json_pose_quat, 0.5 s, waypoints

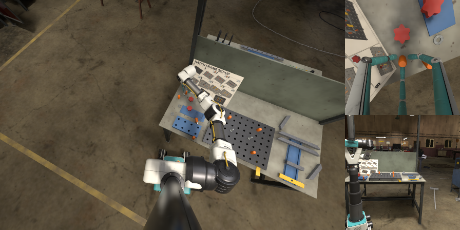R 693 -51 864, -1 0 -100, -24 97 0, 35, tips 0 -24 200, 21 12 199, -21 12 199. Base. Camera 36 1 1971, 36 4 -93, 11 -99 0
{"arm": {"position": [0.693, -0.051, 0.864], "rotation": [0.004, 0.122, -0.993, -0.001], "gripper": 0.035, "thumb": [0.000, -0.024, 0.200], "index": [0.021, 0.012, 0.199], "middle": [-0.021, 0.012, 0.199]}, "base": [0.000, 0.000, 0.000]}

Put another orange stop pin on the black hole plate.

{"arm": {"position": [0.694, -0.051, 0.863], "rotation": [0.003, 0.122, -0.993, -0.001], "gripper": 0.026, "thumb": [0.000, -0.018, 0.200], "index": [0.017, 0.009, 0.199], "middle": [-0.017, 0.010, 0.199]}}
